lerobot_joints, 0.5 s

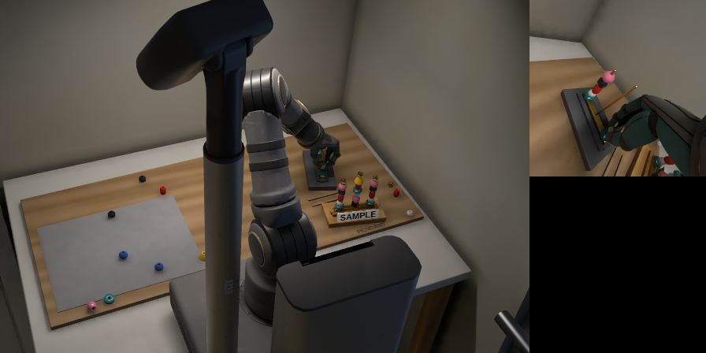R joints -5 30 -36 116 -38 23 92, 409 -271 72, 0 -1 -100, 12 -99 1, 6, tips 12 31 104, 20 49 104, 5 50 105. Torso joints 583. Base. Camera -686 390 1160, 67 -31 -67, -38 -92 5
{"j1.pos": -5.0, "j2.pos": 29.8, "j3.pos": -36.3, "j4.pos": 115.8, "j5.pos": -38.1, "j6.pos": 23.3, "j7.pos": 92.3, "grip.pos": 8, "thumb_x.pos": 12.3, "thumb_y.pos": 30.6, "thumb_z.pos": 104.0, "index_x.pos": 19.8, "index_y.pos": 49.1, "index_z.pos": 104.4, "middle_x.pos": 4.6, "middle_y.pos": 49.9, "middle_z.pos": 104.7, "t1.pos": 583.4, "forward.pos": 0.0, "left.pos": 0.0, "turn_left.pos": 0.0}

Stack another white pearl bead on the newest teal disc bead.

{"j1.pos": -4.9, "j2.pos": 20.9, "j3.pos": -35.9, "j4.pos": 115.0, "j5.pos": -37.2, "j6.pos": 31.2, "j7.pos": 86.0, "grip.pos": 19, "thumb_x.pos": 12.7, "thumb_y.pos": 25.1, "thumb_z.pos": 104.1, "index_x.pos": 19.9, "index_y.pos": 55.3, "index_z.pos": 104.4, "middle_x.pos": 4.5, "middle_y.pos": 55.7, "middle_z.pos": 104.9, "t1.pos": 583.4, "forward.pos": 0.2, "left.pos": 0.0, "turn_left.pos": 0.0}
